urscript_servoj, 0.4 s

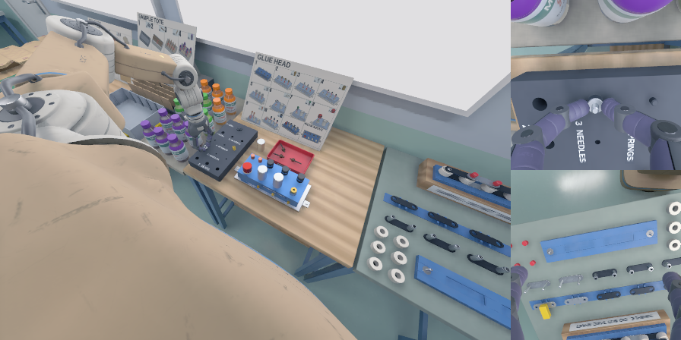R joints 132 3 137 76 52 51 101, 452 -431 275, 0 0 -100, 0 100 0, 126, tips 0 -74 146, 0 74 147. L joints 92 77 -121 88 -60 1 -65, 290 555 15, 0 0 -100, 98 22 0, 10, tips 0 13 145, 0 -14 146. Torso joints 610. Base. Head 44 55. Camera 68 51 578, 41 40 -82, 70 -72 0
servoj([2.3005, 0.0465, 2.3872, 1.3234, 0.9026, 0.8956, 1.7686]) # right
rq_move(0) # right
set_thumb([0.000, -0.074, 0.146]) # right
set_index([0.000, 0.074, 0.147]) # right
servoj([1.6015, 1.3380, -2.1187, 1.5405, -1.0473, 0.0205, -1.1412]) # left
rq_move(234) # left
set_thumb([0.000, 0.013, 0.145]) # left
set_index([0.000, -0.014, 0.146]) # left
set_torso([0.610])
set_base([0.000, 0.000, 0.0000])
set_head([0.7691, 0.9615])

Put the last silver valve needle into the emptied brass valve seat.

servoj([2.3007, 0.0463, 2.3867, 1.3243, 0.9027, 0.8951, 1.7680]) # right
servoj([1.6336, 1.3539, -2.1031, 1.5577, -1.0951, 0.0177, -1.1421]) # left
rq_move(255) # left
set_thumb([0.000, 0.009, 0.144]) # left
set_index([0.000, -0.008, 0.144]) # left
